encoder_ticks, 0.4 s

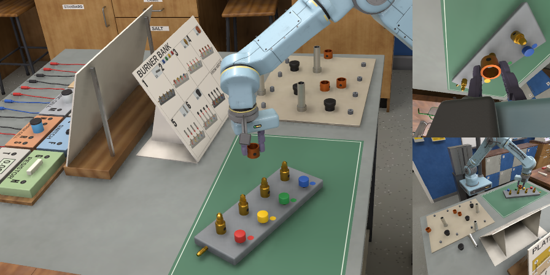R joints -19 39 10 85 -26 67 74, 581 241 135, 0 0 -100, -88 -47 1, 30. Torso joints 517. Base. Camera 261 1320 860, 31 -80 -52, -95 -30 -11
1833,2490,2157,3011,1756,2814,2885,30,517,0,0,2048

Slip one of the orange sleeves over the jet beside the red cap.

1764,2580,2189,2834,1690,2922,2733,20,517,0,0,2048
